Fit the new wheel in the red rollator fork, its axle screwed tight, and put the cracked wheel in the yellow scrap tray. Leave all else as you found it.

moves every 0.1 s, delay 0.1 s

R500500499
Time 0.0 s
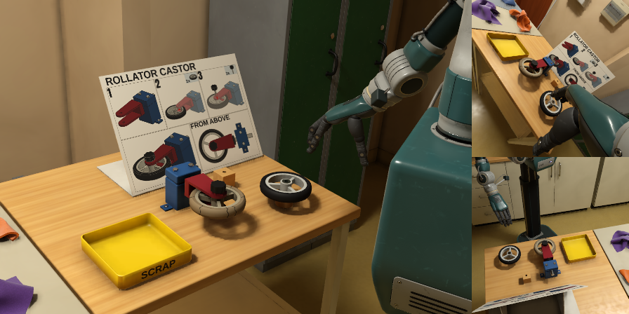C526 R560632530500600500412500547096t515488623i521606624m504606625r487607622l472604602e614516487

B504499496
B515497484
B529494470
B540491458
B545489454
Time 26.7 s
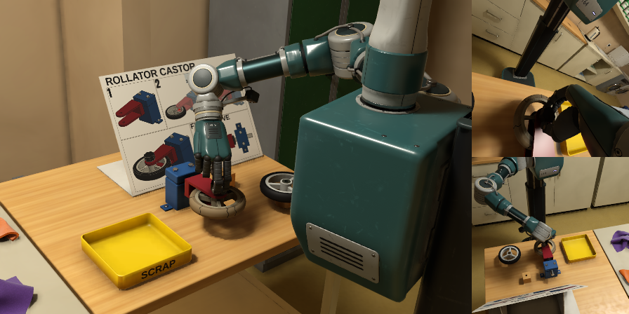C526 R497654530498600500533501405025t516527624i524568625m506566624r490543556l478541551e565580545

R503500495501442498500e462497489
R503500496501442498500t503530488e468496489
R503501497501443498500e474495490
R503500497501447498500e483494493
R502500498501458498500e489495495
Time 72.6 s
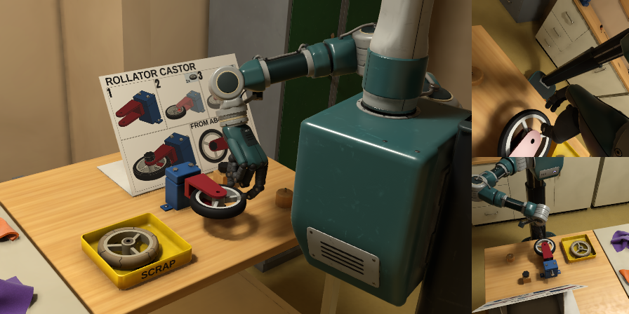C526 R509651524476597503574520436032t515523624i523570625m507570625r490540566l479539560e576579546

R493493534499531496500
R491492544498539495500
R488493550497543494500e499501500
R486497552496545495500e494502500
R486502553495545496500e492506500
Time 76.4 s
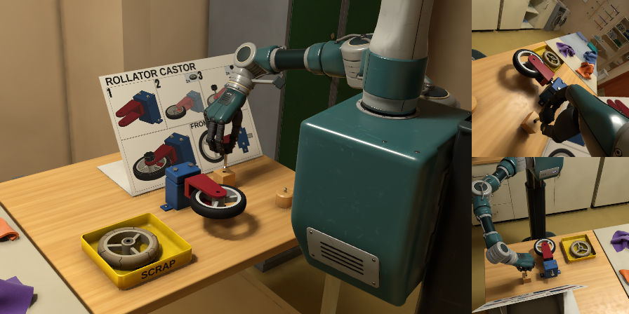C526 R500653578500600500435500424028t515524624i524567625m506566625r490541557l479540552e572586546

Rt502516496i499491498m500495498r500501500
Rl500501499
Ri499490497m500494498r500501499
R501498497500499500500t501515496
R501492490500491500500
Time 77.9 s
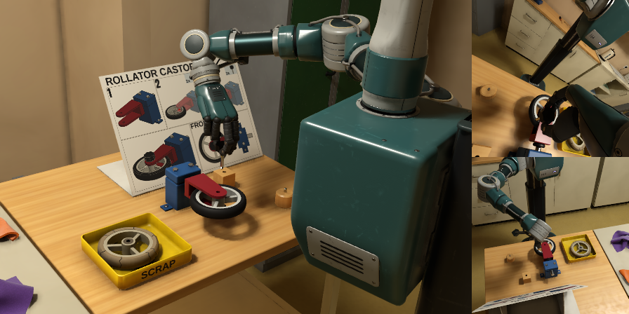C526 R498638544499600501554502416026t515525624i524566626m507565625r490543556l478542551e560576544

R500508463500462499500e481500494
R499507471500470499500e484501495
R499506479500479500500e486501496
R500504488499489500500
R500501495499496500500
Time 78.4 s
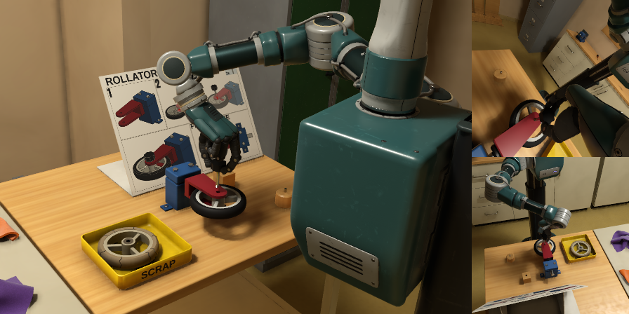C526 R497642529498600500591501458026t515525624i524566626m507565625r490543556l478542551e551575542

hold
hold
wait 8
R501500499
R501500500500500499500
R501500500
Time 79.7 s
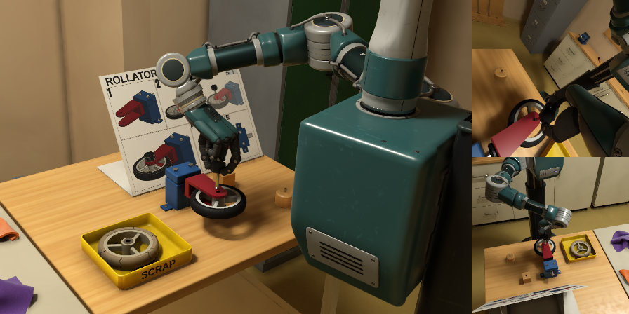C526 R497642529498600499591501459026t515525624i524566626m507565625r490543556l478542551e551575542

R500500500499500499500
R501501500499500499500
R501502500
R501505500
R501508500
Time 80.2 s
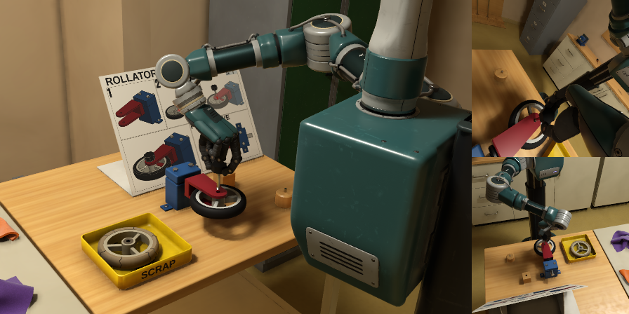C526 R498643530500600498591499459026t515525624i524566626m507565625r490543556l478542551e550576542

R501510499
R500512499
R500512499
R500512498
R500512498500500500500
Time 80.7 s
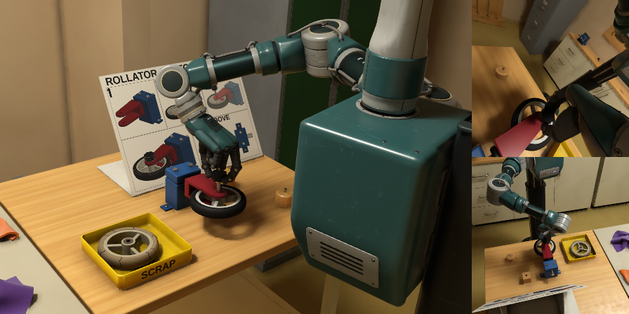C526 R498649530500600498591499459026t515525624i524566626m507565625r490543556l478542551e550579542

R500513499
R500508500
hold
hold
hold
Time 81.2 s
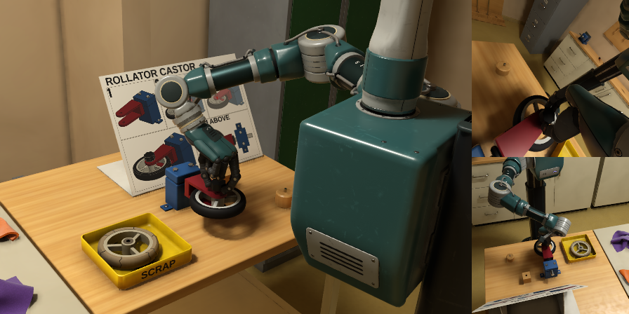C526 R498653530500600498591499459026t514525624i524566626m507566625r490543556l478542551e549582542

hold
Rt505527491i498484495m499488495
R500499500500504500500t506534487i497480493m499485493e500498500
R501499500501523500500e507500503
R501499500501543499500m499484493e519504507
R501499500500554499500t506532488m499485494
R502499500500556499500t506530489i498482494m500487495
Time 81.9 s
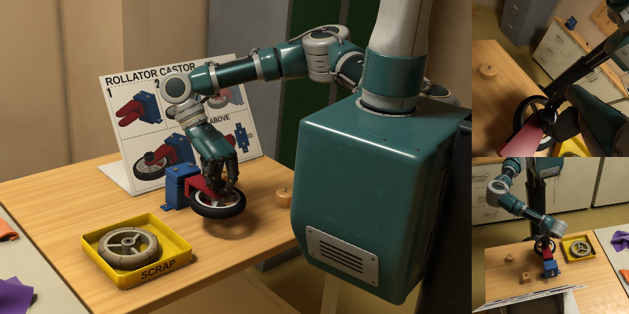C526 R497654530500600498574499433025t513526624i523566626m506565625r490543556l478542551e553582543

R502499500501556499500t506526492i498484495m500489496
R502499500500556499500t506523493i498485496m500490496e546497508
R503499500500557499500t507520495i498487497m500491497
R503499499500557499500t507517496i498488497m500492498
R503499499500556499500t507515497i498489497m500493498
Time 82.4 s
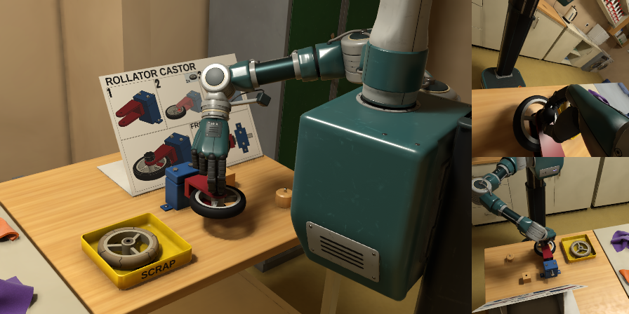C526 R497654530501600499482499402025t513526624i524566626m506565625r490543556l478542551e574583546

R503499499500554499500t506513497i498490497m500494498
R502499498500548500500t506512497i498491497m500495498
R502499498500541500500
R502499498500537499500t505516496i498488497m500492497e514478495
R502499497500534499500t505523493i498484495m500489496e508478497
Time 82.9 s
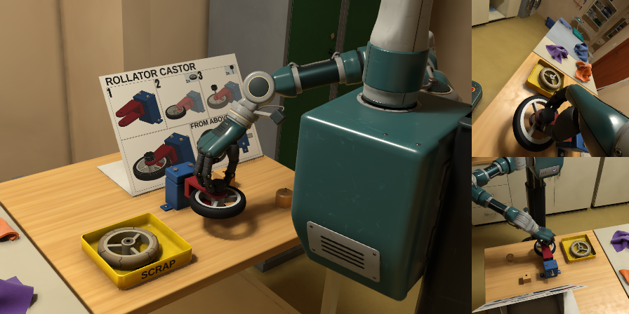C526 R497653531501600498412500453026t514526624i523567626m506566626r490543556l478542551e595581544

R503498497500534499500t506531489i498480494m500486495e510492497
R502499496500533500500t505531488i498479493m500485494e509507498
R502499496500533499500t506530489i497480493m500486494e507516500
R502499496500536499500t506527491i497482494m499487495e500514501
R501499496501539499500t506524492i497483495m499488495
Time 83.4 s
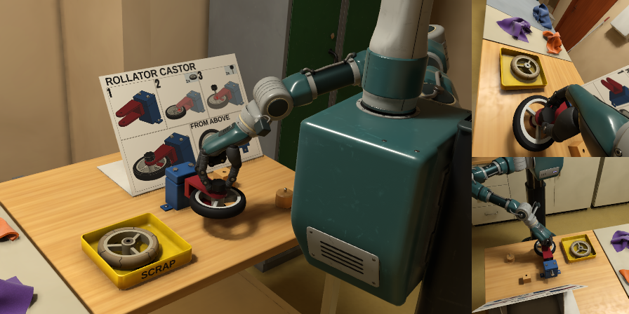C526 R498653531501600498401501511025t514527624i524567626m507566625r490543556l478542551e599580543

R501499496501543499500t505520494i498486496m500491497
R500499496500549499500t505517495i498487496m500492497
R500499496500554499500t504515496i498488497m500493498e453501506
R500499497501556499500t504513497i498489497m500494498e444502503
R499499497501556498500t503514497i498488497e442503500
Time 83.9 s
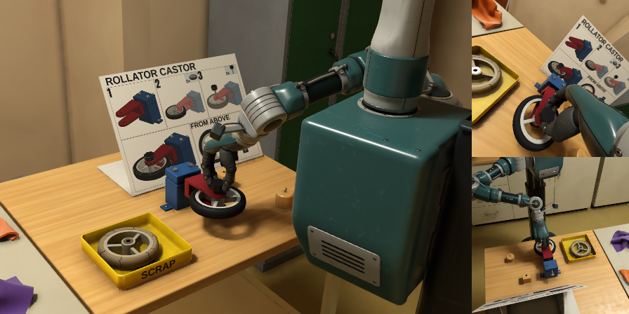C526 R498653531500600497441502581025t515526624i524567626m506565625r490543556l478542551e586583545

R499499497500556498500t504517496m500494498e445506497
R499499497500556498500t504521494i498487496m500492497e450507493
R499500497501556498500
R499499498501550498500
R499499499501539499500t505520494
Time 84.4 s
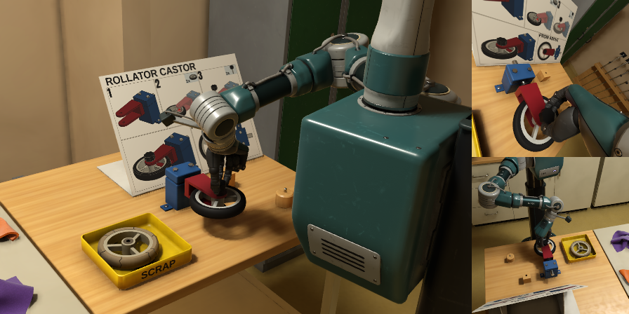C526 R498654530500600498538502593026t514525624i523566626m506565625r490543556l478542551e559586544

R499499499501525500500t505522493i499486496
R499499499500512500500t505523493m500491497
Rt505525492i499485495m500490496
Rt506525492
Rt506524492
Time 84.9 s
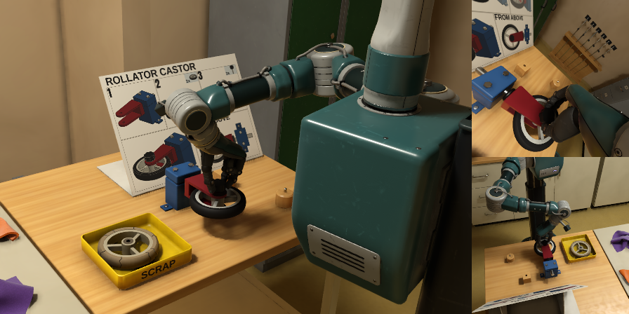C526 R498654530501600498571501571025t514525624i524566626m506565625r490543556l478542551e553590543

R498499500t503512497i498493498m500495498
Rt499500500i499500500m499500500e499494500
Rt500499500i500501500m500501500
R499499499500499500500t501499500i500502500m500502500
R499499499500487501500t501498500i500502500m501502500
R500498498500466501500t501498500i500503500m500502500e515489505
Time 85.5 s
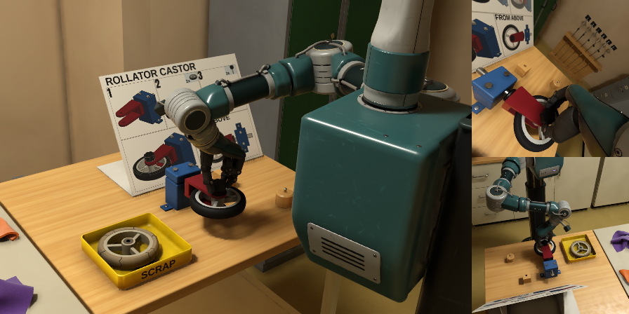C526 R498654530501600498570501571030t513523624i524568626m506567626r490543556l478542551e553589543

R501498498500451501500t501493500i500508500m500509500r500499502l501498502e526485508
R501498498500446501500t501493500i500509500m500512499r500497504l500499503e536487509
R500499498500445502500t501495500m500509499r500498506l501498505e545490508
R500499498499445502500i500502500m500503500r500499503l500499504e552492506
R500500498499445501500m500499500r500500502e556494503
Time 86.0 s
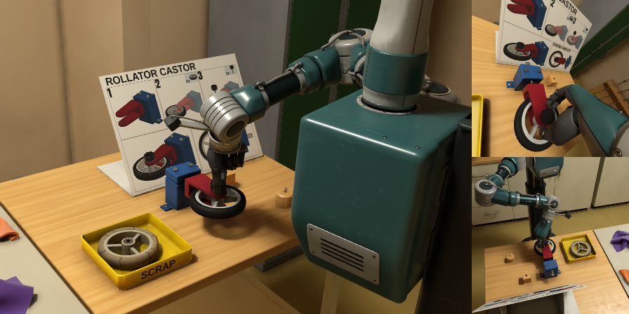C526 R497653530501600498495502600047t514516624i524578626m506579625r490540560l478540554e568583546

R500499498500445502500r500500502l500500502
R500500498500447502500m500499500
R501499499499451502500r500500502l500500502
R500499499499455501500r500500502
R500499500499460502500r500500502e520493495
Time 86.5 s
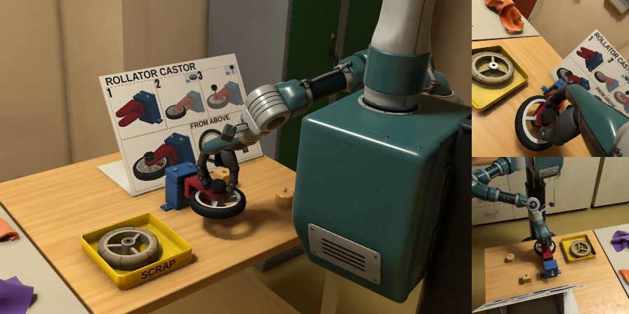C526 R498653530502600498415503552047t515516624i524577626m506578625r490540564l478540558e594581544

R500499500499465502500r500500502l501500501e512493497
R500499500499468501500
R500500500499469501500
R500499500500469501500
R500499500500469501500e490500502
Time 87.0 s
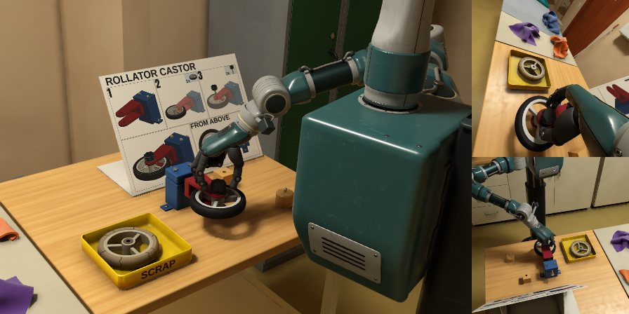C526 R498653530501600498401501489047t515516624i524577626m506578625r490540566l479539560e598579543

R500499499500466501500
R500499498499461501500
R500500497499456501500
R500499498499451501500e464507503
R500499498500447501500e456505503
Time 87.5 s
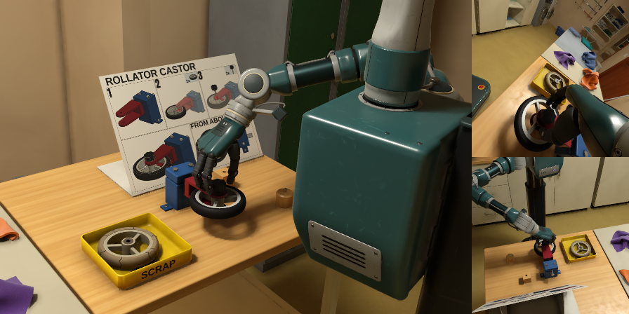C526 R498653530501600498429499430047t515516624i524577626m506578625r490540566l479540560e590581545

R500499498500445501500e452504500
R500500498500445501500e450502498
R501500499500445501500e451502495
R501499499500445501500e454499492
R501500499501444500500
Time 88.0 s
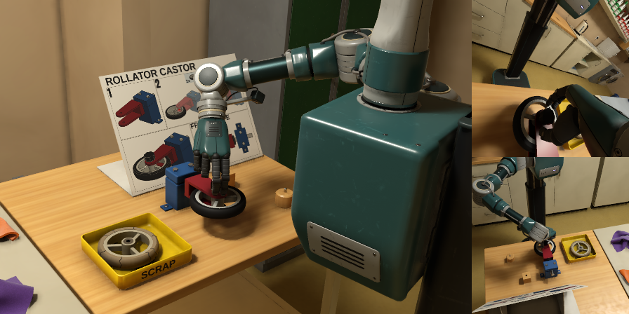C526 R498653530500600497519498402047t515516624i524577626m506578625r490540566l479540560e566583545

R500499500501444500500
R500499499501445501500e468494490
R501500499501446501500e477491492
R501499499502454501500e484492494
R501500499502465500500e491495496
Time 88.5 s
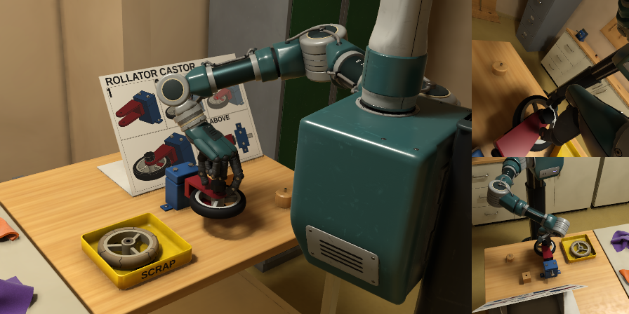C526 R498653530500600497593499464047t515516624i524577626m506578625r490540566l479540560e549581542

R500501500501479500500e496498498
hold
R500499499
hold
hold
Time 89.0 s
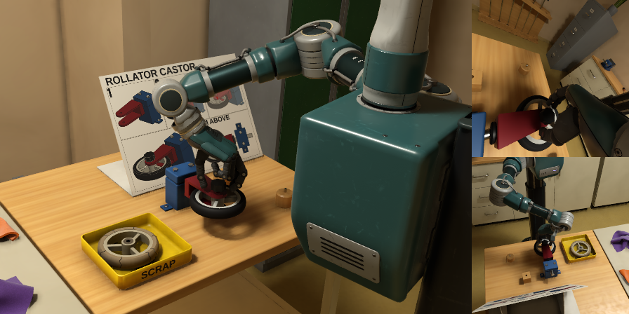C526 R498653530501600497600499497047t515516624i524577626m506578625r490540566l479540560e546579541

R500500498502500500500t500502500i500497500m500498500
R500502497503501501500t500507500i500492500m500493500
Rt500512500i500488500m500488500
R501500499t500511500i500493500m500489500
Rt500504500i500494500m500495500
R501500499500504500500t501508498i499493498m500497498
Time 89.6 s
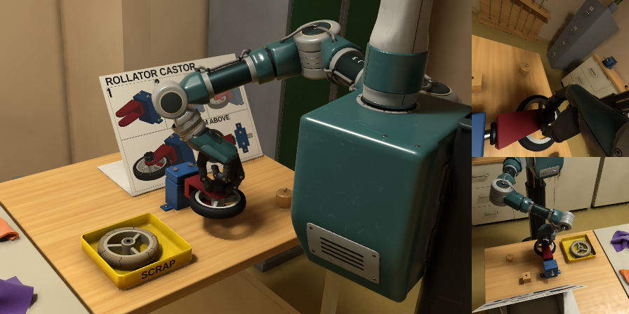C526 R498654530500600500600500496029t514524625i524568626m506568625r490540566l479540560e546579541

R501500499501523500500t504528490i498483494m499488494r500500497l500500498
R500500499501543500500t506544479i497476490m499480490
R500500499500553500500t507545478i496476490r500500497l500500497
R501499498500555501500t508545478i495474490m499480491r500500497
R502498498500556501500t508542480i495476491m499481492r500500497l501500498
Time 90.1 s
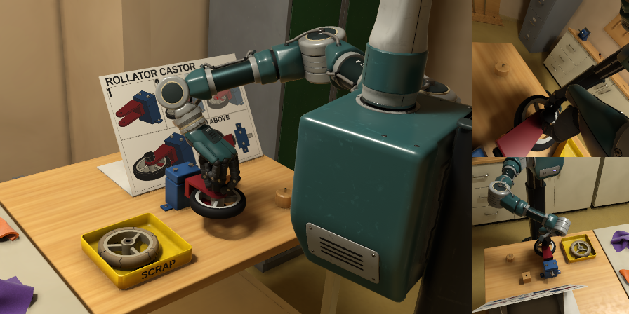C526 R497654530500600501585500447024t513527624i525566625m506565624r490540563l479540557e551583542

R501498498500556501500t507537484i498478493m500484494r500500497l501501498
R501499498499555501500t506532488i500481494m501488496r500500497l500501498
R502499498499555501500t505526491i500484495m501491497l500500498
R501499498500556501500t505519495i499488497m500494498r500501497l500500498
R501499497500556500500t505514497i499491498m500496499l500500498
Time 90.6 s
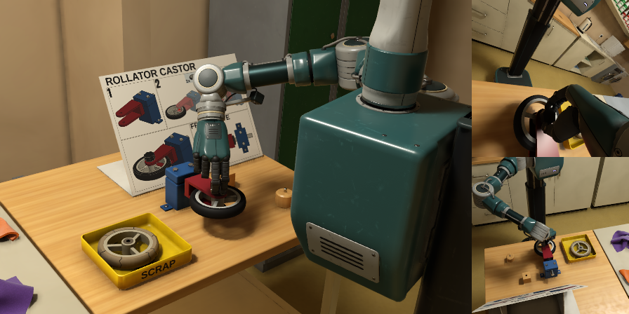C526 R497654530500600501501501400025t513526624i524566626m506565625r490540559l479540554e572587546

R501499498500555501500t505511497i498493498m500497499l500501498
R502500498500553501500t505509498i498494498m501499499r499501498
R502500497500547501500t505510498l500501499
R502499497500539501500t505516496i498490497m500495498r499501500
R502500497500534500500t506527491i498484495m499488496r500501501
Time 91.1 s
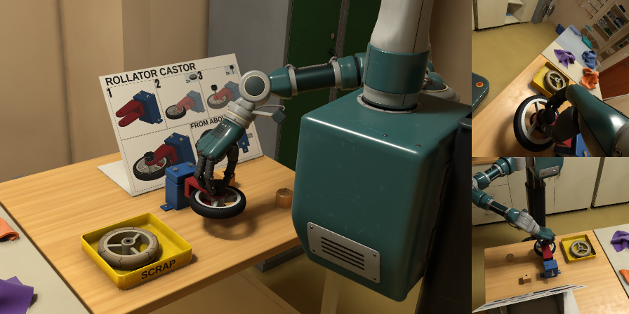C526 R497654530500600501418501443027t513525624i524567626m506567625r490542556l478541552e594586544

R501500497500532500500t508539483i497477492m499482492
R501499497500531500500t508540482i497476491m500481492r500501500
R501499497500530501500t508539483r500501499
R501500496501530500500t507537484i496478492m500483493
R501500496501533500500t507532487i496480493m499485494
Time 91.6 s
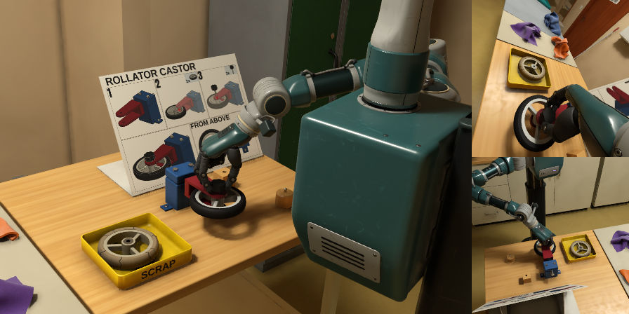C526 R498654531500600500400500498024t514527624i525566626m507566625r490543557l478542551e601585542

R501499496500536500500t506526491i497483495m499488496
R501499497500539500500t506521494i498486496m499491497
R500499497500546500500t505517495i498487496m499492497e463486508
R500499496501552500500t504514497i497488497m500493498
R500499497501555500500t504512497i498489497m500494498
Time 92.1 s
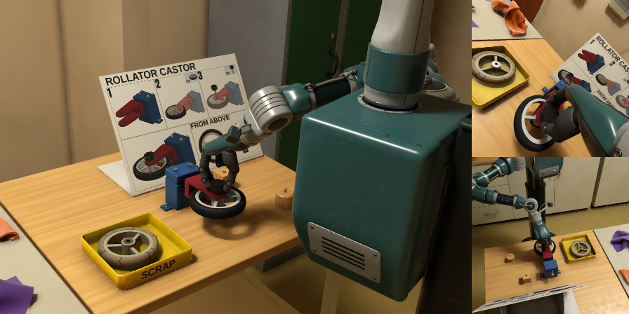C526 R498654530500600499422501563025t515527624i525567626m506566625r490543556l478542551e593586544

R500499497501555500500t504516496i498488497m500493498
R500499497501555499500t504522493i498485495m500490496
R500499497500555499500t504527491i497483495m500488496
R500499497500555500500t504528490i497482494
R500499497501553500500t505528490m499488495
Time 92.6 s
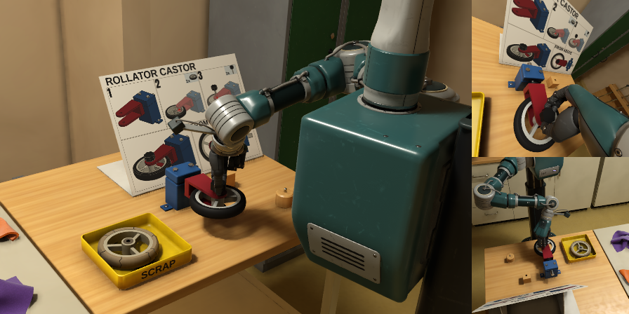C526 R498654530500600500511500599025t515526624i525567626m506566625r490543556l478542551e566590545

R499499497501543499500
R499499498500531499500t504527491
R500499498500516500500t504525492i496483495m500489496
R500499498500505500500t504523492i497484495m501490496
Rt503521494i497485496m501492497
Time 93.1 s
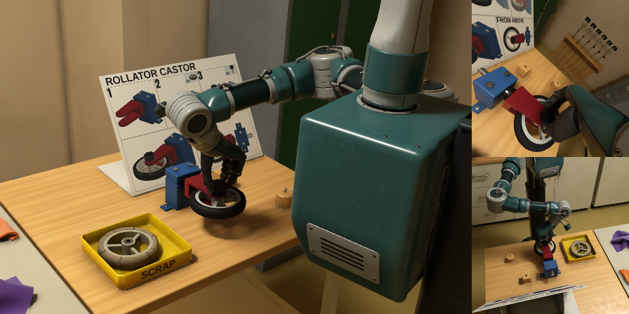C526 R498654530500600501570500571025t516526624i525567626m505565625r490543556l478542551e553592543

Rt502519494i498486496
Rt501513497i498490498m500495499e498493500
Rt500504499i499497499m500498499
Rt500499500i500501500m499500500e499493500
Rt500499500i500501500m500501500
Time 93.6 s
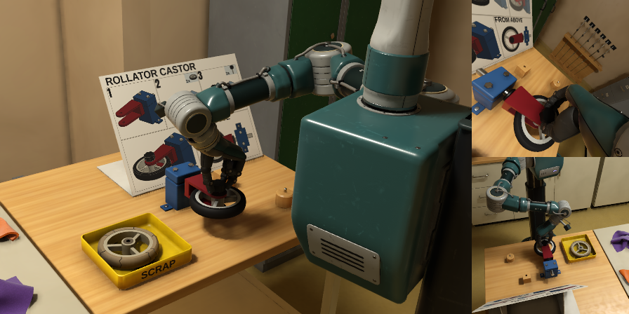C526 R498654530500600501571499571026t516525624i525567626m506566625r490543556l478542551e553590543

R500500499500494500500t500498500i500501500m500502500
R500500499500475500500t500498500i500502500m500502500
R500499499500456500500t500494500i499506499m500506499r500499502l500499501e522487507
R501498499500447500500t499492500i499509499m500511499r500498503e531484508
R501498499500446500500r500499503l500498505e539486508
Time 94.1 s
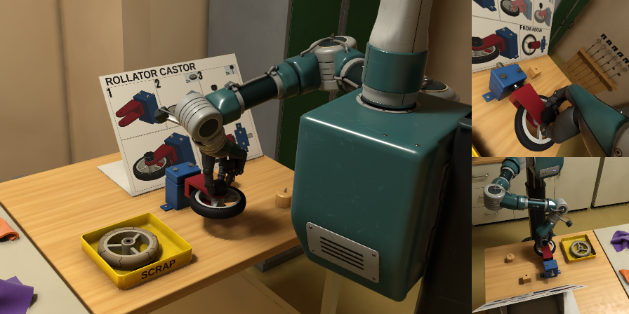C526 R497654530500600500543500590034t516522624i525571626m506570625r490543557l478541551e557586544

R501499498500446500500i500504500m501505500r500498506l500499504e547490507
R500499498500446500500r500499505e553493505
R500499498500446500500m500499501r500499505l501500502e557495502
R500499499500447501500i500499500r500500502e557497498
R500500498500449501500r500500502l500500502e549498495
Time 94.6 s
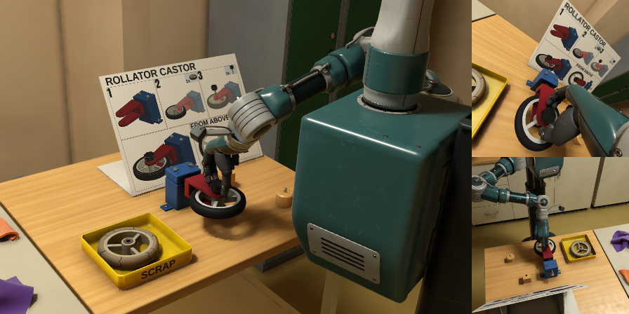C526 R498654530501600500447500585048t515515624i524578626m507579625r490540564l478540556e581580546

R500500499500452501500l500500502e539497494
R500500499499458500500
R500499500499464500500
R500499500499467501500l500500501
R500499500500469501500
